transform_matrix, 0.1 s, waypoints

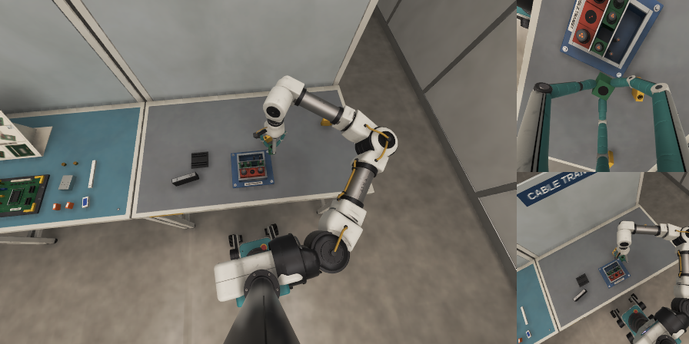R 501 -179 150, 0 0 -100, 98 -19 0, 29, tips 0 -19 198, 19 10 199, -20 11 199. Base. Camera 95 -22 944, 35 -8 -93, -23 -97 0
matrix: 0.194 0.981 0.002 0.501 0.981 -0.194 -0.001 -0.179 -0.001 0.003 -1.000 0.150; gripper: 0.029; thumb: 0.000 -0.019 0.198; index: 0.019 0.010 0.199; middle: -0.020 0.011 0.199
base: 0.000 0.000 0.000

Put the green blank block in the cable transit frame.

matrix: 0.135 0.991 0.002 0.482 0.991 -0.135 -0.001 -0.109 0.000 0.002 -1.000 0.146; gripper: 0.015; thumb: 0.000 -0.017 0.198; index: 0.012 0.008 0.197; middle: -0.011 0.008 0.197
